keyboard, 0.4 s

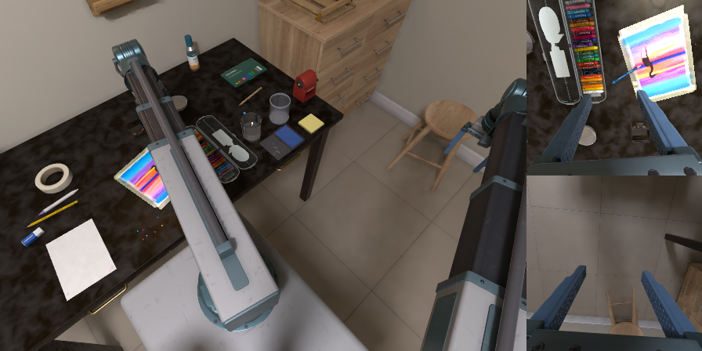R 584 686 497, 0 100 0, -67 0 75, 80. L -320 686 655, 6 100 5, -75 7 -66, 65. Camera 892, 0 84 54, 100 0 0

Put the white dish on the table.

esc
